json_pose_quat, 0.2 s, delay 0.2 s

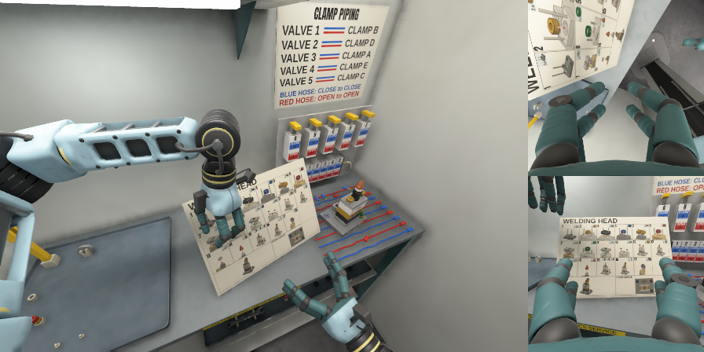R 357 -65 1011, 76 64 7, 64 -77 0, 112, tips 19 -66 131, 19 66 131, -19 66 131, -19 -66 131. L 363 149 1126, -13 11 -99, -57 -82 -1, 29, tips 19 23 131, 19 -23 131, -19 -23 131, -19 23 131. Base. Camera 137 13 1475, 77 12 -62, 16 -99 0
{"right": {"position": [0.357, -0.065, 1.011], "rotation": [0.250, -0.642, -0.233, -0.686], "gripper": 0.112, "thumb": [0.019, -0.066, 0.131], "index": [0.019, 0.066, 0.131], "middle": [-0.019, 0.066, 0.131], "ring": [-0.019, -0.066, 0.131]}, "left": {"position": [0.363, 0.149, 1.126], "rotation": [0.031, -0.952, 0.295, 0.080], "gripper": 0.029, "thumb": [0.019, 0.023, 0.131], "index": [0.019, -0.023, 0.131], "middle": [-0.019, -0.023, 0.131], "ring": [-0.019, 0.023, 0.131]}, "base": [0.000, 0.000, 0.000]}

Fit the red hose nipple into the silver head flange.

{"right": {"rotation": [0.250, -0.642, -0.233, -0.687]}, "left": {"position": [0.332, 0.232, 1.118], "rotation": [0.031, -0.951, 0.295, 0.081], "index": [0.019, -0.022, 0.131], "ring": [-0.019, 0.022, 0.131]}}
